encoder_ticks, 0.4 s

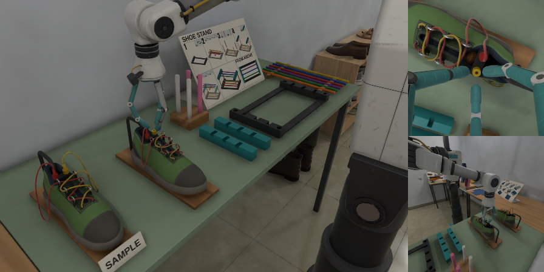R joints 89 26 -107 97 86 -72 84, 582 -59 945, 0 0 -100, 98 -21 0, 22, tips 0 -17 200, 15 9 199, -15 9 200. Torso joints 475. Camera -10 487 1419, 51 -67 -54, -80 -61 1
3060,2349,826,3156,3031,1224,2999,22,0,-17,200,15,9,199,-15,9,200,475

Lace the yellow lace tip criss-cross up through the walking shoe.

3069,2356,831,3161,3040,1216,2998,22,0,-17,200,15,9,199,-15,9,199,475
